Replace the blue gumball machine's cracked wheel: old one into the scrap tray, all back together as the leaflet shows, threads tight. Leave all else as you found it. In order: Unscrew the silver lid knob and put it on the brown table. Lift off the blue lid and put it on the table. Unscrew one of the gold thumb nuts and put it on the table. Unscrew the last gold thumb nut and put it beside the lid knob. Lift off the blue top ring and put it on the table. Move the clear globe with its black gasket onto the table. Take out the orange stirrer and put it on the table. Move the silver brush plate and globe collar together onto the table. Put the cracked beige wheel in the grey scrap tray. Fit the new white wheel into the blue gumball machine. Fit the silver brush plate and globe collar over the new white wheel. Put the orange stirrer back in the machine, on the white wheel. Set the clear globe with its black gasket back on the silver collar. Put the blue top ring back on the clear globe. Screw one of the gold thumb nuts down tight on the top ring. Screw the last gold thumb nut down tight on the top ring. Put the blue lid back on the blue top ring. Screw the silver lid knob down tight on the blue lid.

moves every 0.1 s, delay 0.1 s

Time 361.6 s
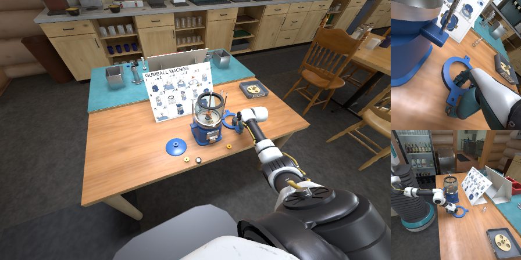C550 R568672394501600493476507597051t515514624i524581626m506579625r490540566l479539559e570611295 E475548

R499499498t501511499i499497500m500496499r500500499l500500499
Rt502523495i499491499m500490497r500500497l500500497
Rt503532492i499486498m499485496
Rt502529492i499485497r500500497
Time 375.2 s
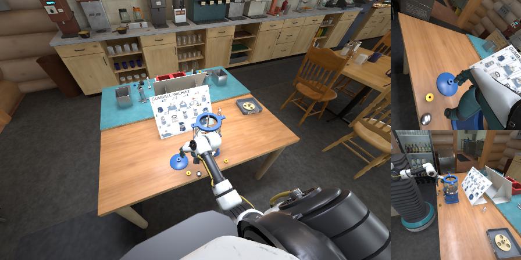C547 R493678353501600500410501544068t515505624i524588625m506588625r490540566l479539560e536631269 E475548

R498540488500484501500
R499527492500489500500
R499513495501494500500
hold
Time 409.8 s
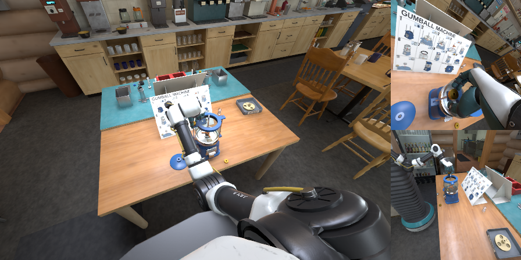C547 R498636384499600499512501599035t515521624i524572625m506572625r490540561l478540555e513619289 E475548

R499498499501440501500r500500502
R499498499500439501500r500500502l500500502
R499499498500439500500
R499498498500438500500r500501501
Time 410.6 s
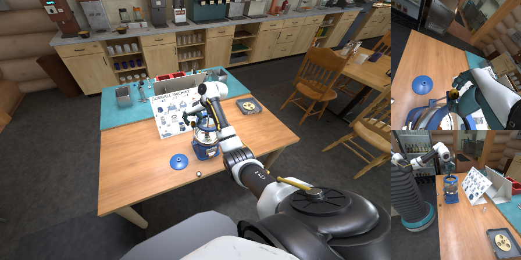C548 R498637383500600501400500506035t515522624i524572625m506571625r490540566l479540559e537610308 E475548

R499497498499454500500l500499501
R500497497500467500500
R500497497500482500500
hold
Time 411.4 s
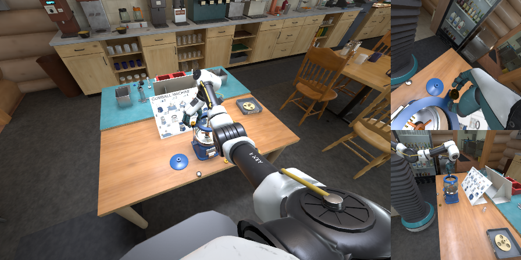C548 R498636383500600500413500451035t515522624i524572625m506571625r490540566l479539560e528593320 E475548

Rt501508499i499496500m500497500r500500499l500501499
R500498498500502500500t500504500i500495500m500496500r499500500l501500500
R499498498500502500500m500495500r499500500
R499498498500505500500t500502501i500495500m500495500r500500501
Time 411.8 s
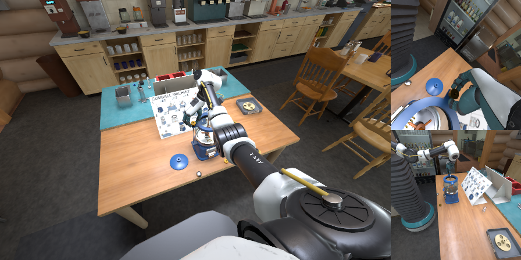C548 R498636383500600500412500453023t515528624i524566626m506567625r490540566l479539559e528593320 E475548

R499499499501518500500t500503500i500499500m500500501
R500499499500534500500t500505499i499497499m500498499r501500499
R500499498500546500500t501512496i499493497m500495497r500500497l500500498
R500498498500554500500t503518494i498489497m499491496
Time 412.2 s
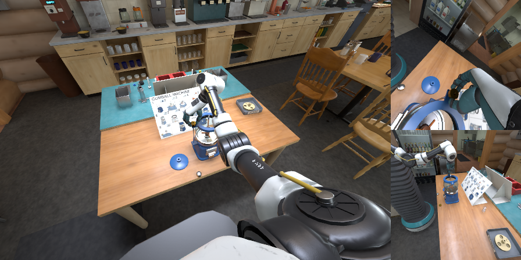C548 R498636383500600500402500481020t514529624i524565626m506565625r490540566l479539560e532600316 E475548

R499498498500559500500i498489497r500500497l501500497
R498498498500562501500t504517495i498488497r500500497l501501497
R498498498500562501500r500500497
R498498498500561500500t504518494r500500497l500500498
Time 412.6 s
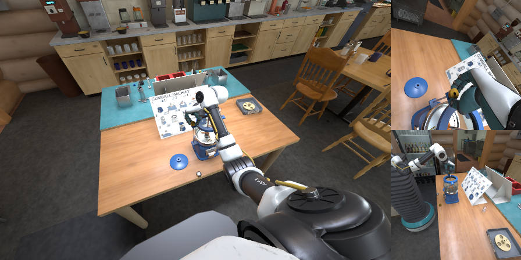C548 R498637383499600499417500556018t514531624i524564626m505563624r490540562l479539556e537615302 E475548

R498498499500561499500r500500497l500500498
R498498499500561499500
R498498499500562499500r500501497l500501498
R499498499500562499500
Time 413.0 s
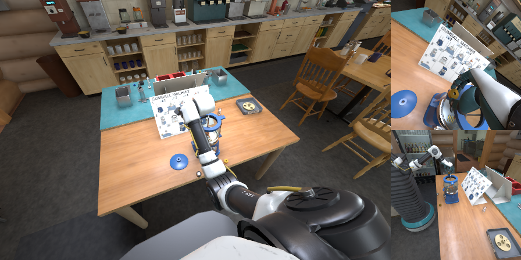C547 R498637383498600499484500599017t514530624i524563626m505562624r490540559l479540554e523621291 E475548

R499498499499562499500
R498498500499563499500m500494498r500501499l500501498
R498498500499563499500
R499499500499563499500
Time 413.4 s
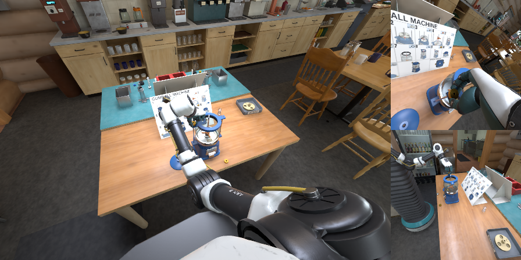C547 R498637383498600500562501578018t514530624i524563626m505562624r490541557l478541552e508616291 E475548

R499499500499559499500t505519494r499501499l500501499
R499498500499550499500
R500498500499537499500
R500498500499520499500
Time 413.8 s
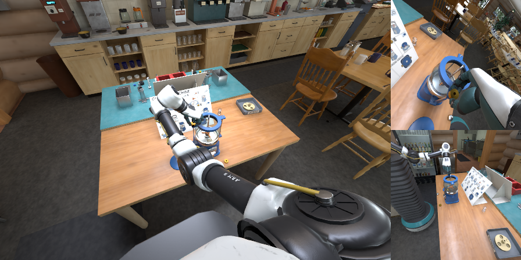C547 R498637384499600501599501517017t513530624i524563626m505562624r490542556l478542551e501602303 E475548

hold
R500498500499501500500
hold
Rt506517495i498490497m500495499r500501500
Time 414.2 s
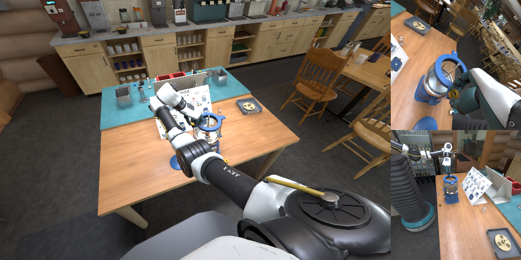C547 R498637384499600501600501505017t513530624i524563625m505562624r490542556l478542551e500597307 E475548

Rt503508498i499496499m500498499
R501498500500498500500t500499500i500501500m500501500r500499500
R501499500500484500500t500497500i500503500m500503500r500499500
R500499499500464500500t500496500i500505500m500505500
R499499498500447500500t502494500i500508500m500508500r500499502l500499501
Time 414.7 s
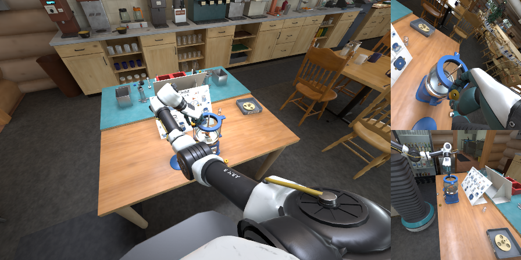C547 R498637384499600501598501518023t512527624i523565626m505564625r490542556l478542550e501599305 E475548

R500498497500441499500t503494500m501507500r500499506l501498505
R500497497501438499500t502497501m501504501l500498504
R500497498501438500500l501498506
R499498499501437500500t501501500r500500502
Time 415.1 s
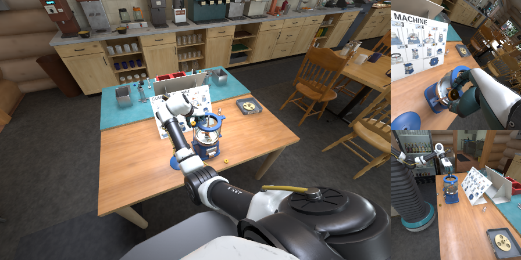C547 R498637383499600500557501582036t514521624i523572626m506572625r490541561l478540555e506614292 E475548

R500498500501438500500r500500502l501500504
R499498499501439500500r500500502l500500502
R500497499501439500500r500500502l500500502
R499498498500440500500r500500502
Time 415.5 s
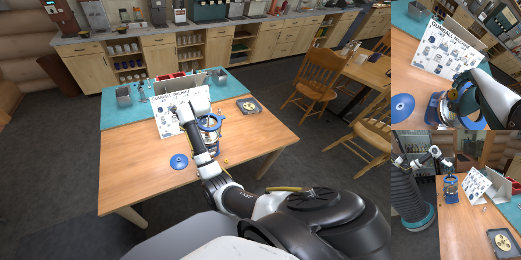C547 R498637384500600500478500598034t515522624i523572626m506571626r490541564l479539559e520621290 E475548

R499498498500438500500
R499498498499438501500
R500498499499438501500
R500497499499439501500
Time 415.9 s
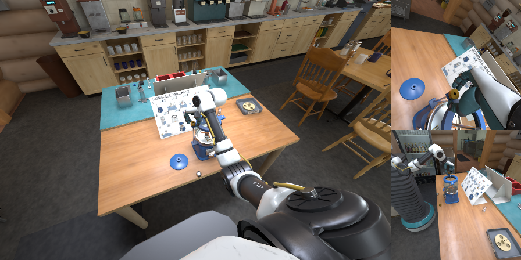C547 R498637383501600500413500550034t515522624i523572626m506571626r490541566l478539560e535617299 E475548

R499497499499441501500
R499496499499444501500
R499496498499452501500
R499496498500462500500
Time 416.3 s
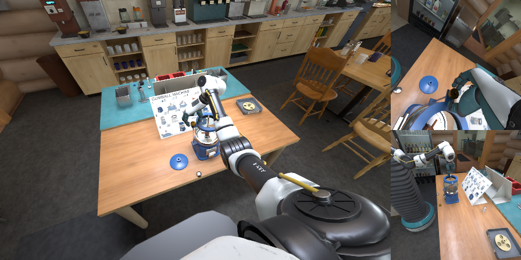C548 R498637383500600500403500476034t515522624i523572626m506571626r490541566l478539560e534603314 E475548

R500497498500478500500
hold
hold
hold
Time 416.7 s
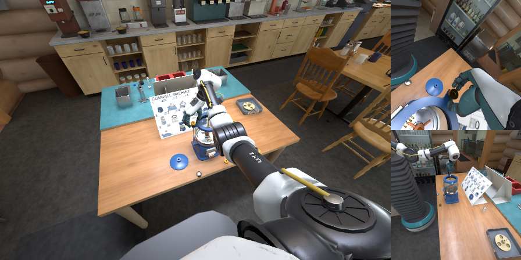C548 R498636383499600500413499451034t515522624i523572626m506571626r490541566l478539560e528592321 E475548

hold
hold
Rt500508500i500491500m500491500
R499498498500501500500t500502500i500498500m500498500
R499499497500502500500t500509498i500495499m500495498r500500499l501500498
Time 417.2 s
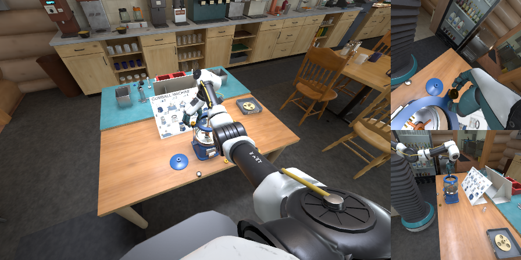C548 R498636383500600500413499451032t515523624i523571626m506570626r490541566l478539560e528592321 E475548

R500499498t500504500i500494500m500494500r500500501l501500500
R500499498501502500500t500503500i500495500m500495500
R500498499501505500500t500496501i500496500m500501501l500500501
R500499499500519500500t500504499i500498499m500498498r500500499
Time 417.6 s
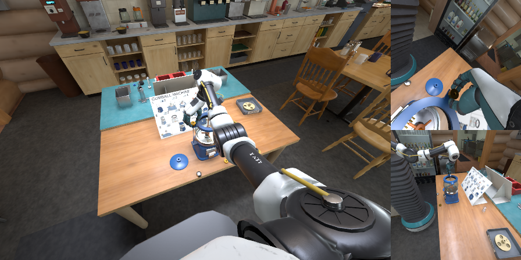C548 R498636383499600500412499453021t515528624i524564626m506564626r490540566l479539559e528593320 E475548

R500499499500534500500t501512496i499495498m500495497r500500497l500500498
R500499498500545500500t502520494i498491497m499490496
R500499498500553500500t502517495r500500497l501500497
R499499498500559500500t502515496i498490497r500500497l501501497
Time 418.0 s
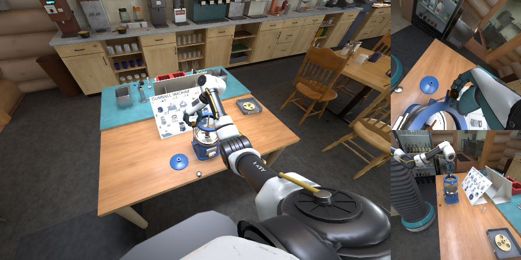C548 R498637383500600500401500489019t515530623i524564625m506564625r490541564l479539558e535604313 E475548

R499498498500562500500t502516495i498489497m500491497
R499499498500562500500r500500497l500500498
R499499499500561500500r500500497l500500498
R499499499500561500500m500492497l500500498
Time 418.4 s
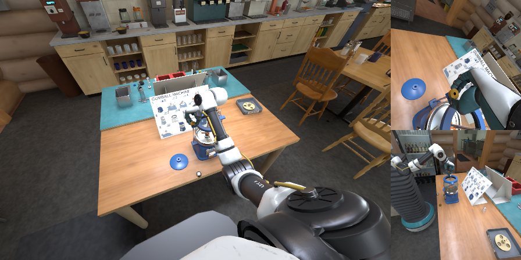C547 R498637383500600500423500564018t515530624i524563625m506563625r490540561l479540555e535618299 E475548

R499499499499561500500r500501497l500501498
R499499499499561499500
R499499499499562499500
R499499499499562498500t501517495r500501498l500501498
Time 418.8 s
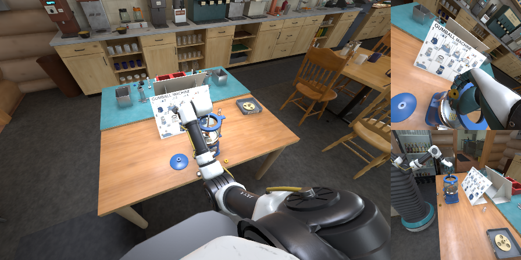C547 R498637384498600499494500600018t515530624i524563625m506562625r490541558l479540553e519621289 E475548

R500499499499562498500
R500499499499563498500
R500499499499563499500t503518494i499491497r499501499
R500499498499560499500
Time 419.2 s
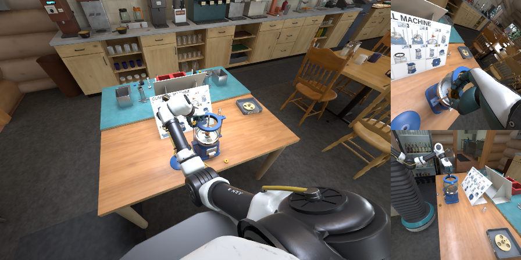C547 R498637384498600500569501572018t512530624i524562625m506562625r490542556l478541551e506613293 E475548

R500498498500550500500t508518495l500501500
R500498499500537500500
R500498499500521500500t512517495r500501500
hold
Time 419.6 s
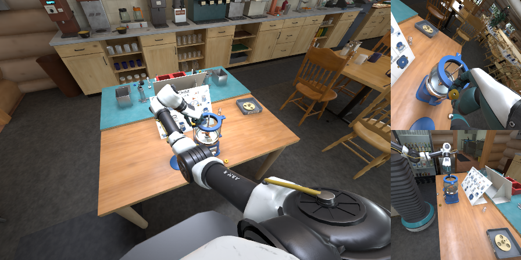C547 R498637383499600500599501512016t508531623i525561625m506562625r490543555l478542551e501599305 E475548

Rt514518495
hold
Rt514516495m500493497
Rt506507499i499497499m500497499
R500498500500498501500t500499500i500501500m500501500
R499498500500484501500t500497500i500503500m500503500
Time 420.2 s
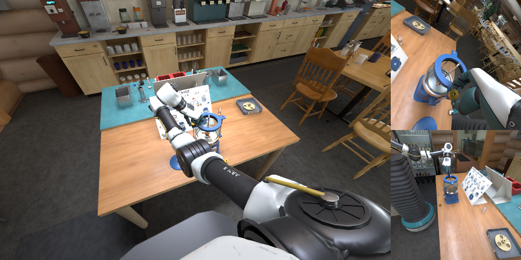C547 R498637383500600500600500505016t508531623i525561625m506562625r490543556l478542551e500597307 E475548

R499498499500464501500t500496500i500504500m500505500
R498498498501449500500t504493500i500509500m500508500r500499502l500499501
R499498497501443500500t506493501r500498506l501498505
R499498498501451500500t506496501i499505500r500499504l501497505
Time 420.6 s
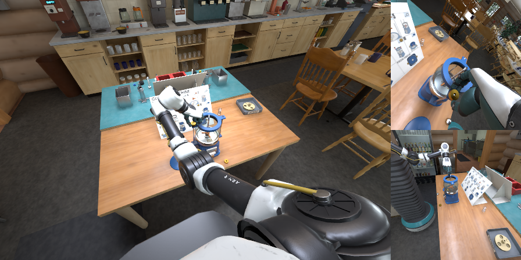C548 R498637383499600499590502543026t508526623i525566625m506567625r490543556l478542551e503607299 E475548

R500498499501464499500t504499501r500497504l500499504
R500499499501480499500r500498504l500500503
R499499499501492500500t501500500i500501500l500500503
Rt501500500l501500502
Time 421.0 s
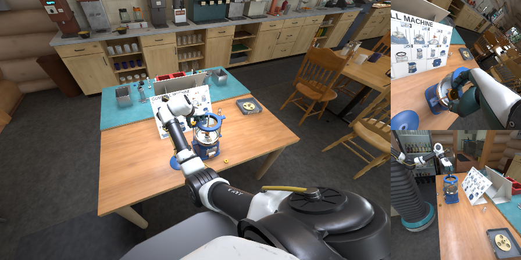C547 R498637384500600500557500582034t514522624i524571625m506571625r490540562l478540556e507615291 E475548

R499498499500500500500r500500502
Rl501500501
Rt501507500i500494500m500494500r500501502
Rt501511500i500489500m500489500l500499501
R500499498500501500500
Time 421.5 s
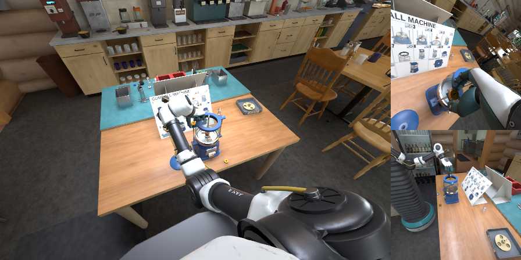C547 R498637383499600500555500583033t515523624i524571625m506571625r490539565l479540559e507616291 E475548

R500499498500502500500t500504499i499500500m500499500r500500499
R500499499500502500500t501511496i499500499m500499498r500500497l501500498
R500499499500502500500t501518494i498496498m500495497
R500498499500502500500i499494498m500494497r500500497l501501497
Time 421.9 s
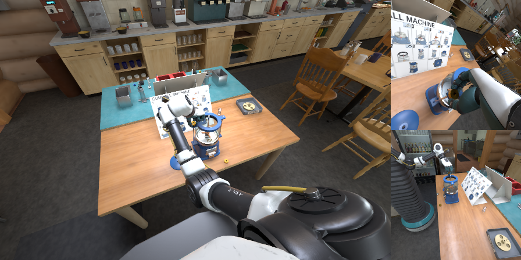C547 R498637383499600500557501582021t515529624i524565625m506565625r490540565l478539559e507615291 E475548

R501497499500502500500t501518495i499493498m500492497r500500497
R501497500500507500500i499492498l501500497
R501498500500524500500m499491497r500500497l500500498
R500498499500543500500i499493498m499492497r500500497l500500498
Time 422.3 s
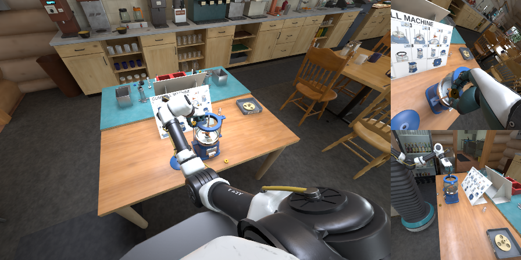C547 R498637383499600499560501580019t515530624i523564624m507564624r490540562l479540556e507615291 E475548

R500498499500554500500i499494498l500500498
R500498499500554499500t506518494r500501497l500501498
R502497498500542499500
R502497497500528499500t513517495m500491497l500501498
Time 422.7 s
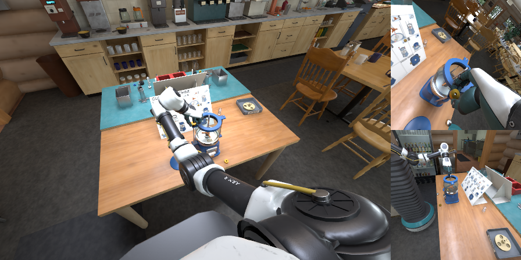C548 R498637384499600500595501530017t508531623i524562624m506564624r490540559l479540553e502604301 E475548

R501497499500514500500
Rt514517495m500494498r500501499l500501499
hold
hold
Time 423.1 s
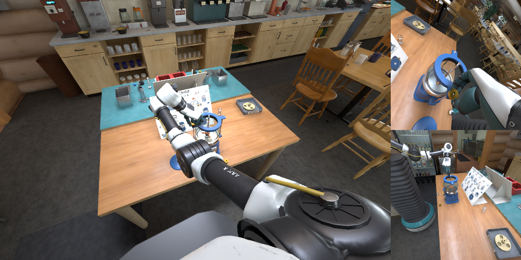C547 R498637383499600500600501505016t509532623i524563624m506562624r490541557l478541551e500597307 E475548

Rt510512497i499495499m500496499
R500497501t503504500i500498500m500499500
R500495501501493500500t500499500i500501500m500501500
R500493501501485500500t500497500i500503500m500503500
R499488500501476500500t501494500i500506500m500506500r500499501
R499484499500472500500t505491500i500508500m500509500r500498503l500500503
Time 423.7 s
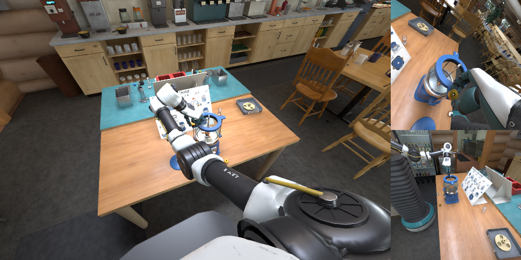C547 R498636383499600500599501514020t507529624i524564624m506563624r490542556l478542551e501599305 E475548

R501479496500470500500t507492501i500506501m500507501r500499506l500498505
R506477493500471500500t506495501m500505501l500499503
R519481484500475500500t503499501i500502501r500500503l501498505
R532489475500478500500t501501500r500500502
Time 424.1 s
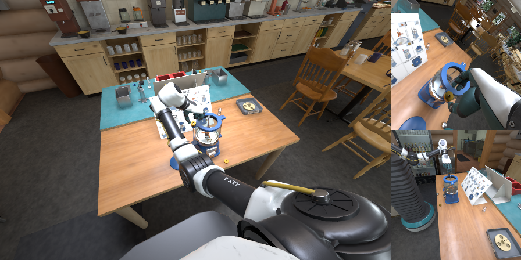C548 R499629383499600500587501550037t514520624i524572625m506572625r490540562l478540555e502607298 E475548

R542496468500480500500r500500502
R546499466500480500500r500500502l500500502
R548504466500479500500r500500502
R547511468500477499500
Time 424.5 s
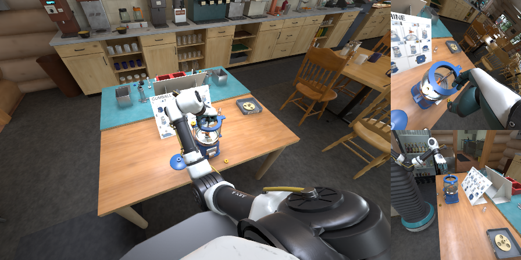C547 R514627372499600500569501572037t515521624i524573626m506573625r490540564l479539559e514620288 E475548

R544521474500476499500r500500501
R540530481500475500500
R534541489500475500500
R527548495500477500500
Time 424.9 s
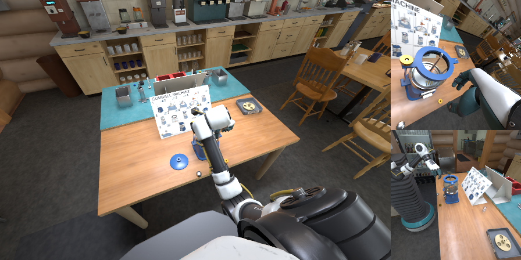C547 R531635362500600500543501590037t515521624i524573626m506573625r490540565l479539560e540630276 E475548

R521552501500479500500
R517553504500480500500
R516554507501480501500
R516555507501480501500
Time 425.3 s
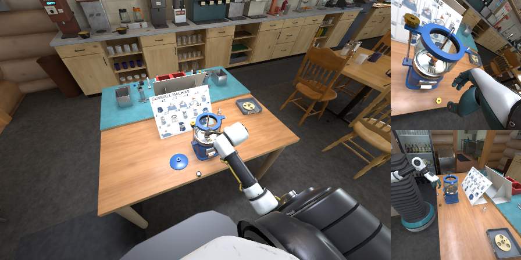C547 R540655362500600499513501599037t515521624i524573626m506573625r490540565l479539560e565628266 E475548

R518555508501480501500
R518556508501480500500
R517553507501481500500
R515549506501482500500
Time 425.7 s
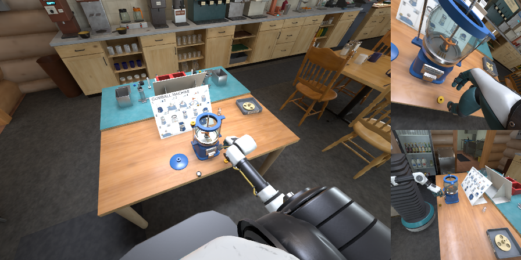C547 R547676365500600499486501599037t515521624i524573626m506573625r490540565l479539560e574624264 E475548

R512538506501486500500
R509527505501490500500
R504512503501495500500
R501504501500498500500
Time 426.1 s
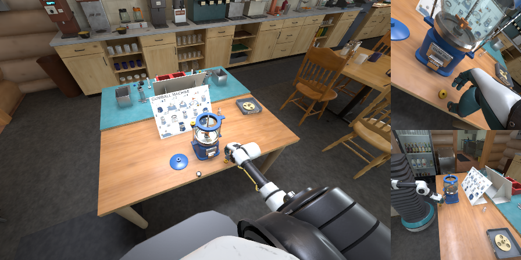C547 R552693367500600500466500594037t515521624i524573626m506573625r490540565l479539560e573624268 E475548

hold
hold
hold
hold
hold
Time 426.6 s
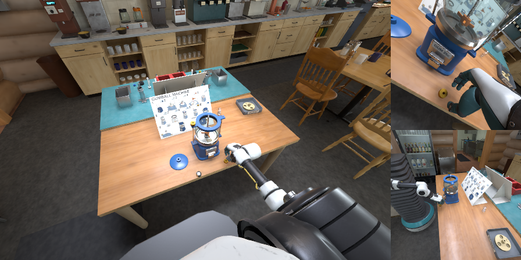C547 R553694367500600500464500593037t515521624i524573626m506573625r490540565l479539560e573624269 E475548

R499499500
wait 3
R494504499
R490511499
R488516498
R491517498
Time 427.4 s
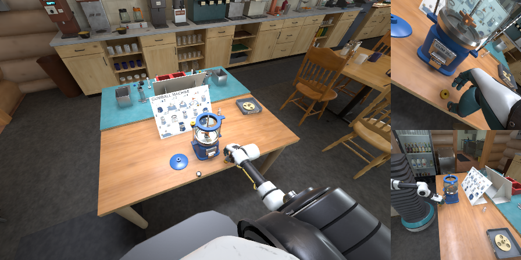C547 R551696367500600500464500593037t515521624i524573626m506573625r490540565l479539560e570625269 E475548

R494516499
R496514499
R498508499
hold
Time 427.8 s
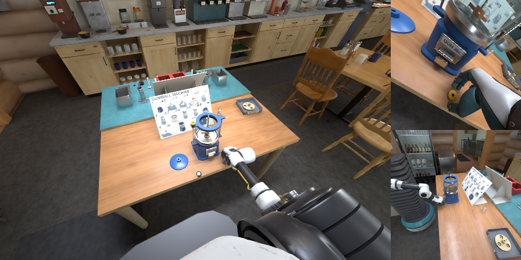C547 R549703367500600499464500593037t515521624i524573626m506573625r490540565l479539560e566627270 E475548

hold
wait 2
Rt500506500i500493500m500494500
Rt500512500i500488500m500488500
Rt500504500i500496500m500497500
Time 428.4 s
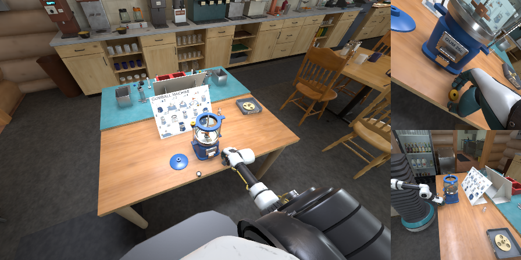C547 R548704367500600500464500593035t515522624i524572626m506572625r490540565l479539560e565627270 E475548

Rt501506499i499497499m500498499l500500499
Rt501512497i499494498m500495498r500500498l500500497
Rt502519494i498489497m500490497r500500497l501500497
Rt501514496i499491498m500492498
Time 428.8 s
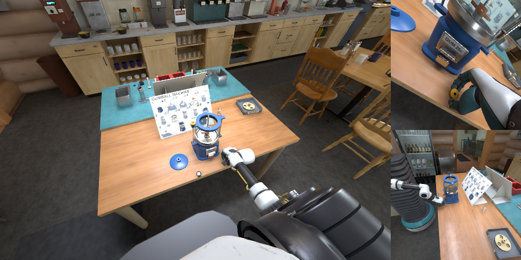C547 R548704367500600500464500593021t515529624i524565625m506566625r490540565l478539559e565627270 E475548

Rt501515496i499491498r500500497l501501498
Rr500500497l501501498
R499492499i498491497m500493497l500500498
R499484499t502515495i498491497r500500497l500500498
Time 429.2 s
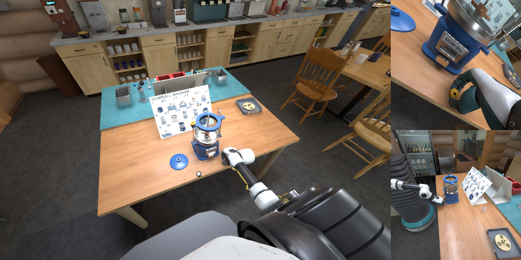C547 R548704367500600500464500593019t515530624i524564626m506564625r491540561l479540555e565627270 E475548

R499477499
R499475499t502516495r499501497l500501498
R500482499l500501498
Rt502517495
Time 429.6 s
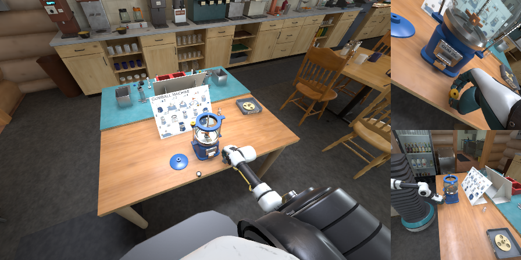C547 R548697366500600500464500593019t515530624i524564625m506564625r491540559l479540553e569626268 E475548

Rr500501499
Ri499490497l500501499
hold
R499493500500499500500r500501499
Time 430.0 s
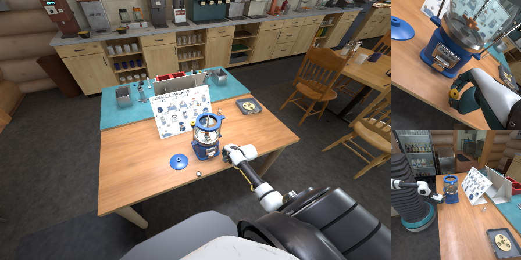C547 R548695366500600500464500593019t515530624i524564625m506564625r490541557l478541551e570625268 E475548

R499484502500497500500
R498470504500495500500
R497457507500494500500
R496447507500492500500
